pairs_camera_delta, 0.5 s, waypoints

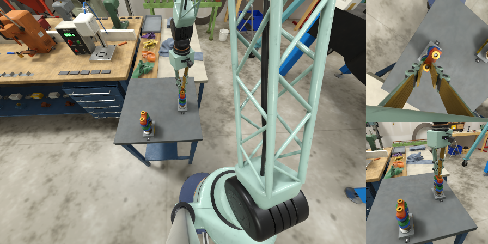R -6 -251 846, 0 52 86, -87 43 -26, 25. Camera 793, 0 -51 -86

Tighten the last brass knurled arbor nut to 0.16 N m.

position x=+0 y=-1 z=-1 grip=+15
